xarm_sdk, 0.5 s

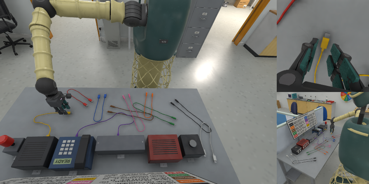R 577 -664 867, 0 0 -100, 100 -4 0, 32. Base. Camera 1024 -234 1593, -64 7 -77, 3 100 6
arm.set_servo_cartesian([577.5, -664.5, 866.5, 179.9, 0.1, 87.9])
arm.set_gripper_position(241)
base.move(0.0, 0.0, 0.0)

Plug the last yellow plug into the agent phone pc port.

arm.set_servo_cartesian([576.7, -664.3, 863.9, 179.8, 0.0, 87.7])
base.move(-0.1, 0.0, 0.0)
